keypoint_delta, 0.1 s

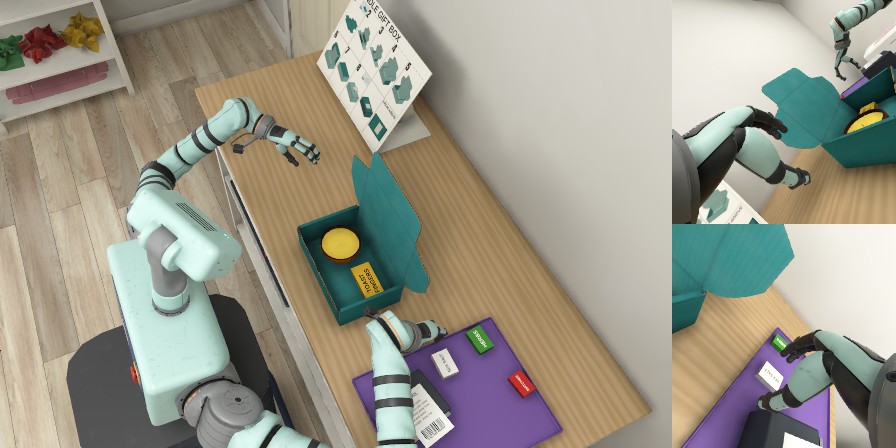R 195 1238 480, 2 100 1, 92 -2 40, 61, tips 13 2 105, 18 76 106, 3 76 106. L -69 1188 943, 58 77 -28, -68 64 34, 60, tips 12 -3 104, 18 -76 105, 3 -76 105. Base. Camera 2202, 1 84 54, 100 -1 0

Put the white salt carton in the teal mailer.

R553511493491497495500501497t500500500i500501500m500501500 L501500500496504502502498499t500500500i500500500m500500500 B500500500
